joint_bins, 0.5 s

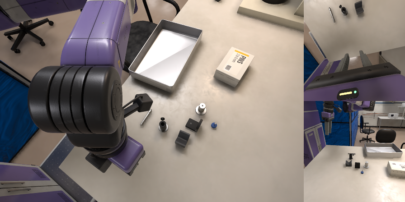R joints 48 93 79 98 80 91 32, 228 -522 251, -18 0 -98, 0 -100 0, 40. Torso joints 380. Camera 260 -643 663, 29 32 -90, 54 -83 -12

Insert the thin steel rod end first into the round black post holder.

63 87 131 158 132 112 168 92 128
